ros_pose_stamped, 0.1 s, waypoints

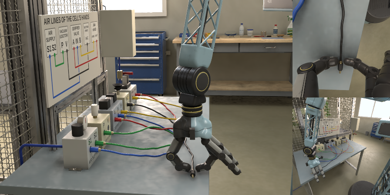R 600 380 7, -3 1 -100, -97 26 3, 12, tips 0 -19 158, 30 124 157, 0 17 160, -30 125 157. Base. Camera 873 1393 493, -13 -96 -24, -99 14 -2
pose: {position: {x: 0.5999, y: 0.3802, z: 0.0069}, orientation: {x: 0.610, y: -0.792, z: -0.011, w: 0.008}}
gripper: {position: 0.0124}
thumb: {thumb_x: 0.0000, thumb_y: -0.0191, thumb_z: 0.1579}
index: {index_x: 0.0303, index_y: 0.1244, index_z: 0.1570}
middle: {middle_x: 0.0000, middle_y: 0.0167, middle_z: 0.1599}
ring: {ring_x: -0.0303, ring_y: 0.1248, ring_z: 0.1567}
base: {forward: 0.0000, left: 0.0000, turn_left: 0.000}

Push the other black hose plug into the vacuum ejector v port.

pose: {position: {x: 0.6006, y: 0.3804, z: 0.0065}, orientation: {x: 0.606, y: -0.795, z: -0.011, w: 0.010}}
gripper: {position: 0.0006}
thumb: {thumb_x: 0.0000, thumb_y: -0.0135, thumb_z: 0.1580}
index: {index_x: 0.0303, index_y: 0.1245, index_z: 0.1569}
middle: {middle_x: 0.0000, middle_y: 0.0092, middle_z: 0.1599}
ring: {ring_x: -0.0303, ring_y: 0.1249, ring_z: 0.1566}
base: {forward: 0.0008, left: 0.0000, turn_left: 0.000}
